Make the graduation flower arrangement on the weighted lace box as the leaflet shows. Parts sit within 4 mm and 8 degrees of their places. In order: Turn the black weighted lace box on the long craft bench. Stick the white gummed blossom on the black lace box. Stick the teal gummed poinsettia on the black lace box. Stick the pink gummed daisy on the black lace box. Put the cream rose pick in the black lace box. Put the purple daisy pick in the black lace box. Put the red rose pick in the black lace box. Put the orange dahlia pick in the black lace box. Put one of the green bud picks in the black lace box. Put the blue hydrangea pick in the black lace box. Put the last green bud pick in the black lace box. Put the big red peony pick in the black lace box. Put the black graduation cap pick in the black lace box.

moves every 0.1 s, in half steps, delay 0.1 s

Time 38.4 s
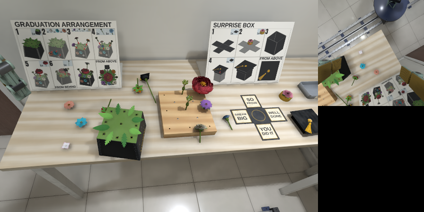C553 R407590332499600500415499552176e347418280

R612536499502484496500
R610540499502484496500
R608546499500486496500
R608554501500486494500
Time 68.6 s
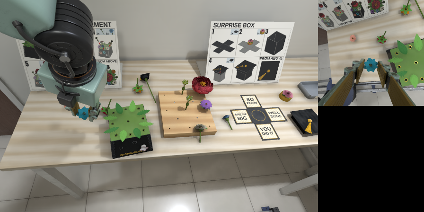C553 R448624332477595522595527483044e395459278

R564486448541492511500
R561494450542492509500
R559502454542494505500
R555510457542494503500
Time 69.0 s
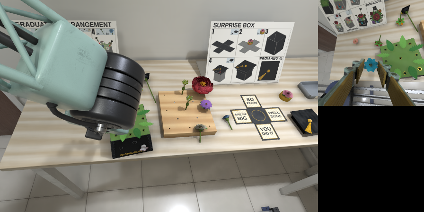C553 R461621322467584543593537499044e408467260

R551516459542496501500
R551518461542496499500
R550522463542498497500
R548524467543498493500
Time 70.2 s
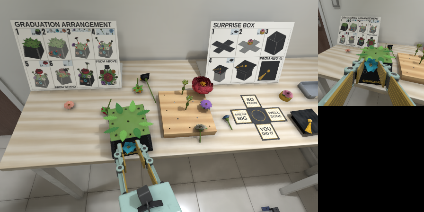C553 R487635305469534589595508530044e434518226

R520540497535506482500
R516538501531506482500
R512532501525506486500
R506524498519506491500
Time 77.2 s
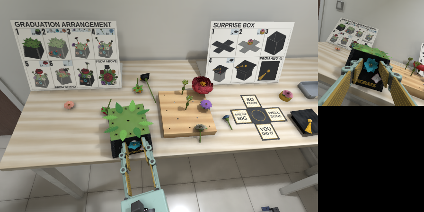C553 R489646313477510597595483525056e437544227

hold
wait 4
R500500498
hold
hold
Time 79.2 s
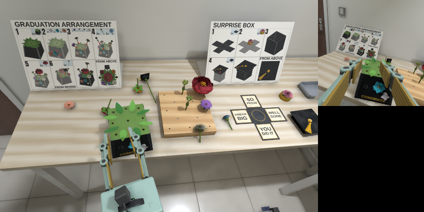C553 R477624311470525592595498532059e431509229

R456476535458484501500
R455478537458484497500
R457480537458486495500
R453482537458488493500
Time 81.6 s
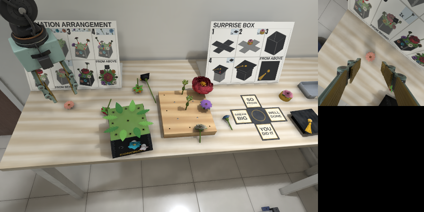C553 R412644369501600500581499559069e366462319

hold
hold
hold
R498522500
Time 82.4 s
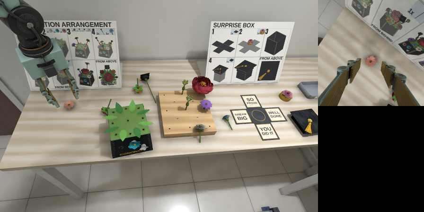C553 R411654370500600500580500559069e369469323

R500538500
R500522500
hold
hold
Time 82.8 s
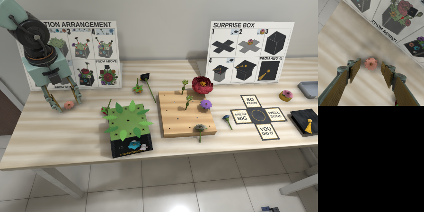C553 R411661370500600500580500560069e371475325

R498500500500500500462
hold
R500500500
hold
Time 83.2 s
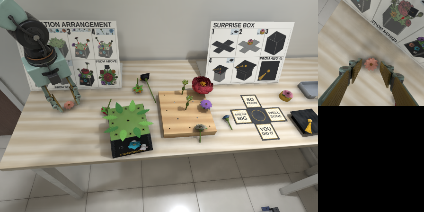C553 R410661370500600501580500560054e370474325

hold
hold
R500498500
R500486500
R500470500
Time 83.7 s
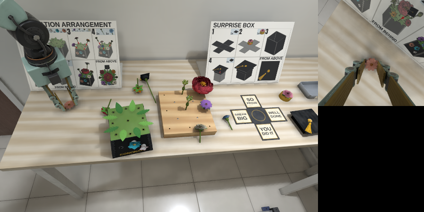C553 R410661370500600501580500560041e371474325

R498458500
R498456500
R498464500
R500472500
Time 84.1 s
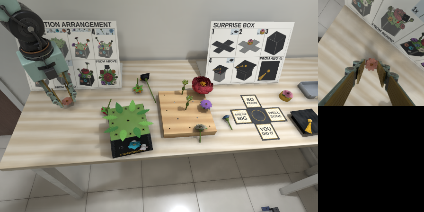C553 R410654370500600501580499560041e368469323

R500484500
hold
hold
hold
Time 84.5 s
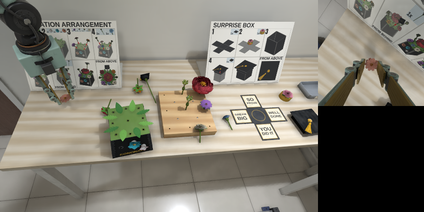C553 R410650370500600501580500560041e367466322

hold
R506476496502502498500
R513448491502504496500
R524416477504504496500
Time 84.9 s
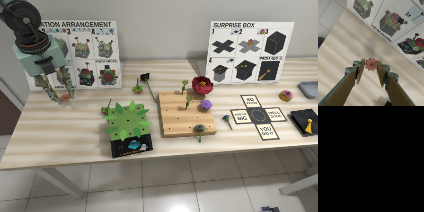C553 R411647369501600501580498559041e367465321

R532406468504506496500
R539404456504508496500
R543406453504508496500
R546418445504510496500
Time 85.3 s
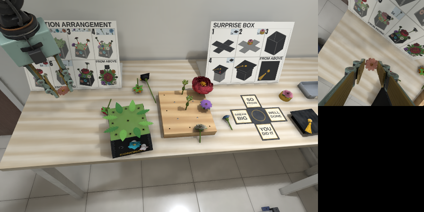C553 R418628362505600506583493555041e364450310

R550426437502514496500
R552440433504520504500
R554452433503526514500
R552466443505530522500
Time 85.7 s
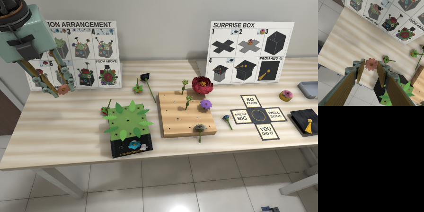C553 R427614349506599509589491545041e364439296

R541478453506530526500
R533486458508528529500
R531490460512526529500
R533494462514526529500
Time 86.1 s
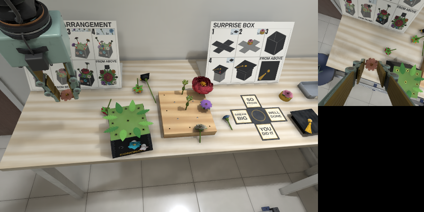C553 R435609339490599514596506526041e374440284

R532496464516524529500
R530498468518524529500
R528498470520522529500
R528500470522522530500
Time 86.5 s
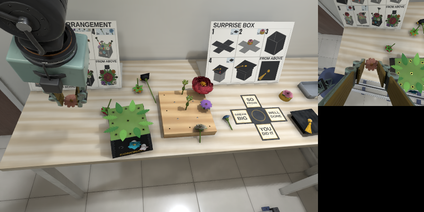C553 R442607332475593527597523510041e385445274

R530504470524522530500
R528504470526522530500
R526504474526522528500
R524506473526520528500
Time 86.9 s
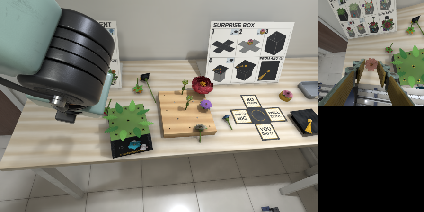C553 R447607326464582545591540501041e398454262

R526508476528520526500
R526512474530520526500
R526512472530520526500
R524512471531520524500
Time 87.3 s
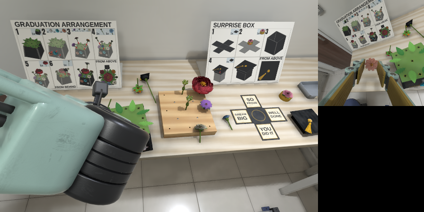C553 R452609321458565564583556497041e409465251

R524512473531520524500
R524514475533520522500
R528518476533520522500
R528520474533520520500
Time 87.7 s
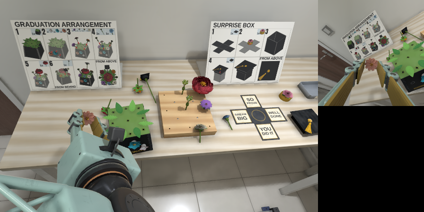C553 R458610315459544580573568500041e419479239

R528524474533522520500
R530528474535524518500
R534538470533522516500
R545556463525520512500
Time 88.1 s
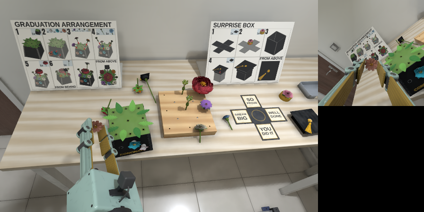C553 R464615310468521592564577505041e427496229

R553574455518516505500
R553590459510512501500
R550602469504510496500
R537606488
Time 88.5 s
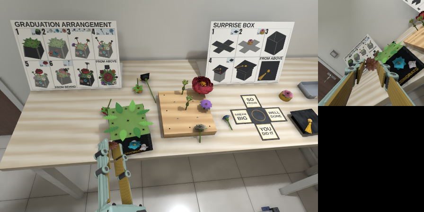C553 R474630301474509596562578509041e434519220

R526604502498506496500
R513584509
R508558507498504498500
R502530504
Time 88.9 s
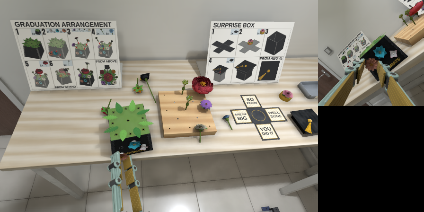C553 R479648301476509597564577509041e437540219

hold
hold
hold
hold
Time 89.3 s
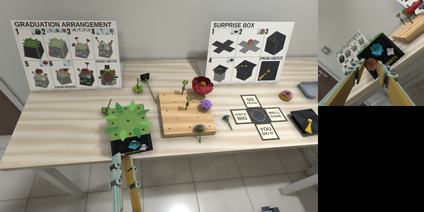C553 R479650301477510597564576508041e437542219

hold
R500502502
hold
hold
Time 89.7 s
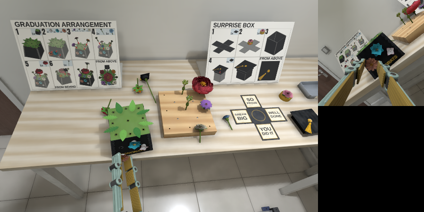C553 R479651301477510597564576508041e437542219

hold
R493500514
R486500527
R486502533
R492502526
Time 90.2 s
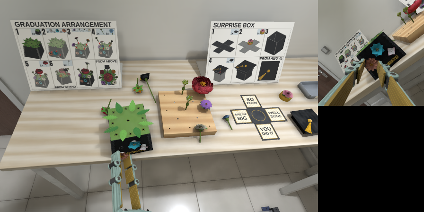C553 R478651304477509597564576508041e437542221

R497502518
R495500514
R495500510
R497498508500502500500
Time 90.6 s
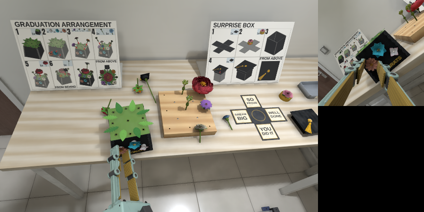C553 R477651308477510597564576508041e437541224

R499500508
R499500508
R499500508
hold
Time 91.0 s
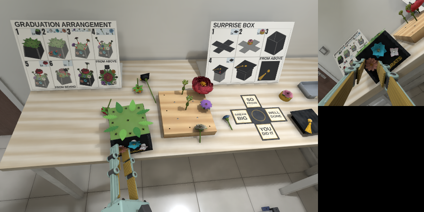C553 R477651309477510597564576507041e437541225

hold
hold
hold
hold
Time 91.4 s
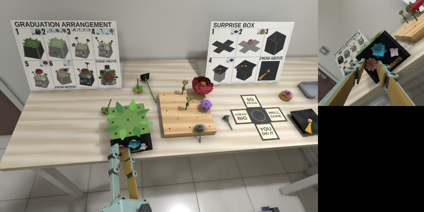C553 R477651309477510597564576507041e437541225

hold
hold
hold
hold
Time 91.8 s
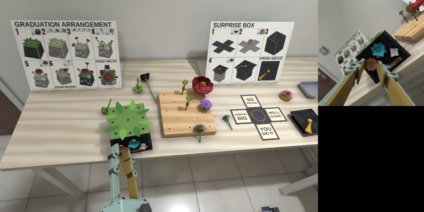C553 R477651309477509597564576507041e437541225

R498502504
hold
hold
R498500504
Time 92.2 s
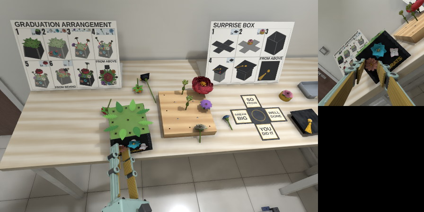C553 R477651310478509597564576507041e437541225

hold
hold
R500500504
hold
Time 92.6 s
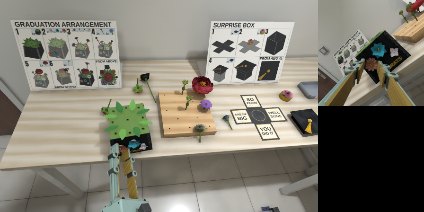C553 R476651310478510597564576507041e437541225

hold
hold
hold
hold
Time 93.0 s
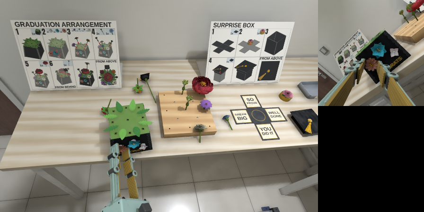C553 R476651310477509597564576508041e437541225

hold
R500502504
hold
hold
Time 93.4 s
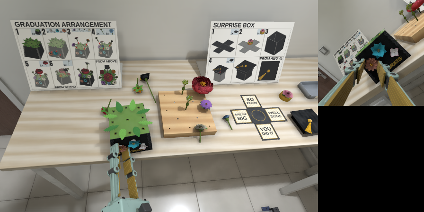C553 R476651310477509597564576508041e437541225

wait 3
R498500504
hold
hold
R500500504
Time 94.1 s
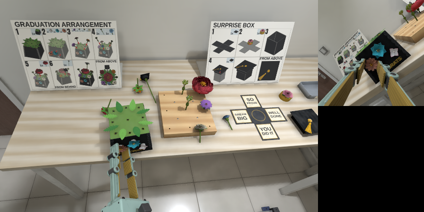C553 R476651310478509597564576507041e437541225

hold
hold
hold
hold
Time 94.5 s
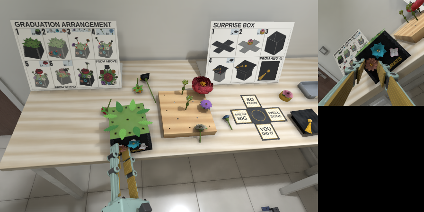C553 R477651310477510597564576507041e437541225

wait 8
R498500504500500500515
R498500504500500500513
hold
hold
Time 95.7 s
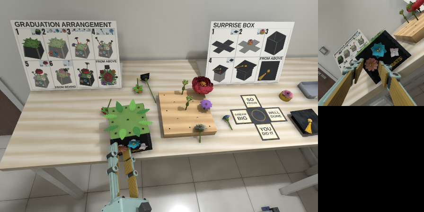C553 R476651310477510597564576508054e437541225

hold
hold
hold
R505498480
R510496463
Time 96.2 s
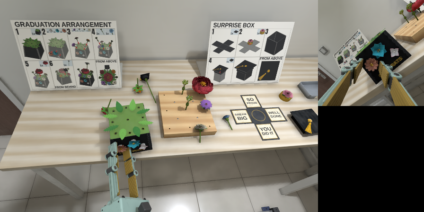C553 R476651310477510597564576507054e437541226

R513492447
R512490443
R511492431
R511498425500502500500
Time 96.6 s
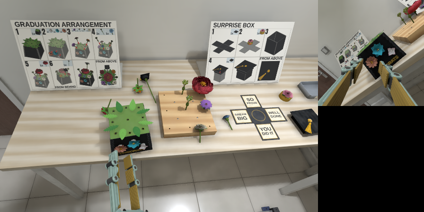C553 R478650301477510597564576507054e437540219

R506504434500500500500
R503504454
R501504478
hold
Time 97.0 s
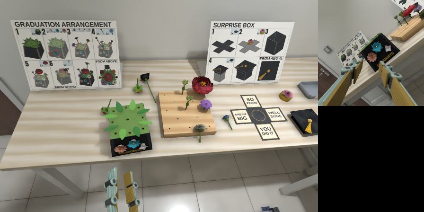C553 R480650288478510597564576507054e436541209

hold
hold
B501499500
B504495500
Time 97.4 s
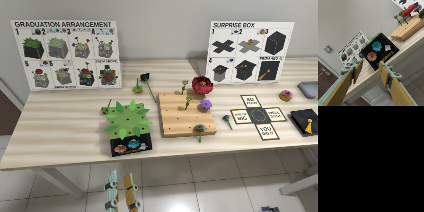C553 R480650287478510597564576507054e436542208

B512488500
B521479500
B530470500
R502500498500498500500 B537464500
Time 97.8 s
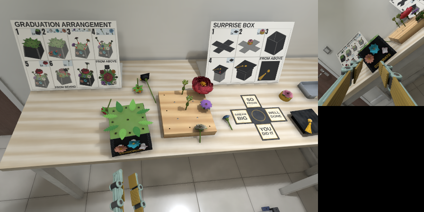C553 R486650288478510597564576507054e443541209

B542458499
B546454500
R500500498 B548452499
B548451500
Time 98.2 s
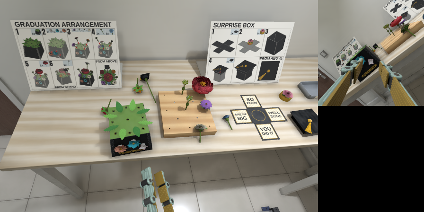C553 R509650289478510597564576507054e466541211

B547452500
B545456500
B540461500
B533467500
